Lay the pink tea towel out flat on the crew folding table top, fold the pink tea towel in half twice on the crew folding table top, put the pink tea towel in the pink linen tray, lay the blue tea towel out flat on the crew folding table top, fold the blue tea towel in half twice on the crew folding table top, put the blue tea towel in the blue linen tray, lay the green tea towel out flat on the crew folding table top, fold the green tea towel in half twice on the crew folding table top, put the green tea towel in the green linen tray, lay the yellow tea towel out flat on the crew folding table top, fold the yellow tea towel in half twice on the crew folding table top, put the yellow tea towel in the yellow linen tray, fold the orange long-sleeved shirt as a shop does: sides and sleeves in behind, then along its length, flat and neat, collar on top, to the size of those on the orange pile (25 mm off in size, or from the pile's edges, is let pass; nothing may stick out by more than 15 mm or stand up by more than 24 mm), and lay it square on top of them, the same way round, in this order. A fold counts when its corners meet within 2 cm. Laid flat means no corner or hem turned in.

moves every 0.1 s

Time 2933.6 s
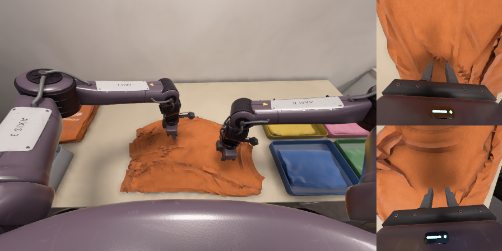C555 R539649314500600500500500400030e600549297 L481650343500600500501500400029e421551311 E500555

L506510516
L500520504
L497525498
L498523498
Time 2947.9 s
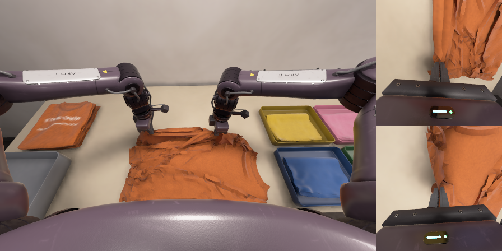C555 R532637337501600500500500400004e589541304 L456633337500600500500500400002e396539298 E500555

hold
hold
R499500500
hold
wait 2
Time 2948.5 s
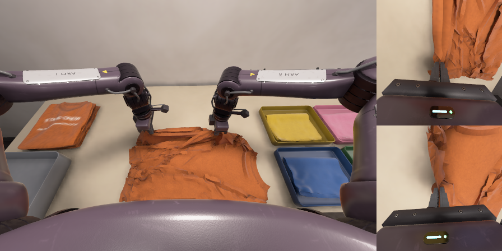C555 R532636338501600500500500400004e589540304 L456633337500600500500500400002e396539298 E500555

L498501499501500500500
hold
R499501498 L499501497
R499502496501499500500 L499502495
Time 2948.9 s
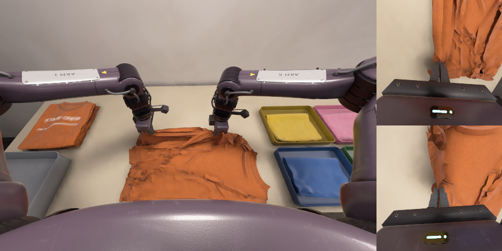C555 R532637337501600500500500400004e589540304 L456633337500600501500501400002e396539298 E500555

R500503493502499500500 L499503491502501500500
R500503490503498500500 L499504487504502500500e501496501
R499504486504498500500 L498505483504502500500
R499504484505498499500 L498506481504502500500
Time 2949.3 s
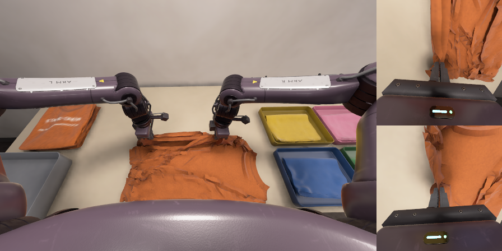C555 R532640333500600505503505400004e592542303 L456636331500600505498505400002e393540296 E500555

R498505484505497499500 L499507481505503500500
R498505485505497500500 L499507483506503500500
R499507486506497500500 L499510483506503501500
R500508486506496499500 L499512482506504501500
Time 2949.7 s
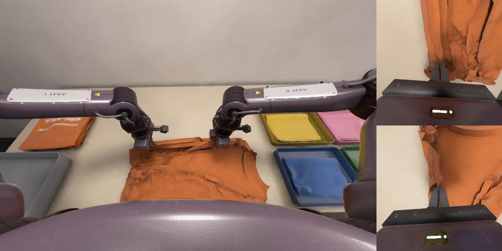C555 R532642327500599514507514401004e594543302 L456639323499599514493514401002e389542293 E500555

R500509487506496499500 L498513482506504500500
R499509486507496499500 L498513484506504500500
R499510486507496499500 L498514485506504501500
R499511488506496499500 L499515486507504501500
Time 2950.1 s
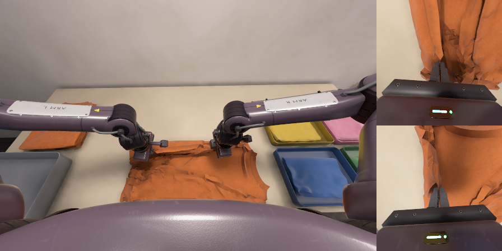C555 R532646321500597523514523404004e596546301 L456645317500597523487523404002e387546292 E500555

R499512491506496499500e507504495 L499516488506504501500e509505509
R498514491506497499500 L498518490506503501500e510506511
R498514492505497499500 L498519492505503501500e510509511
R498514493505497499500 L498518492505503501500e509510510
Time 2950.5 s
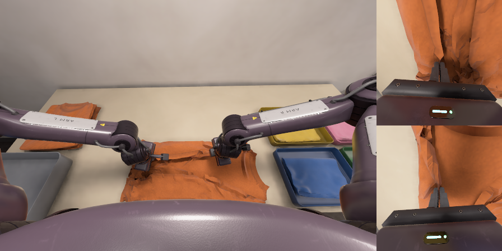C555 R532652318500595531519530407004e594549302 L456653313499595531482530406002e388550292 E500555

R499512494504497499500 L498515493504503500500e509509508
R499508496503498499500 L498510495503502500500
R499504497 L497506498
hold
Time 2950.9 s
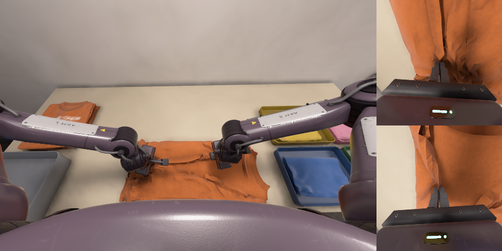C555 R532653317500594534521533408004e594551302 L456654311499594535480534408002e388551292 E500555

R499501499
hold
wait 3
R498501498 L497502499
hold
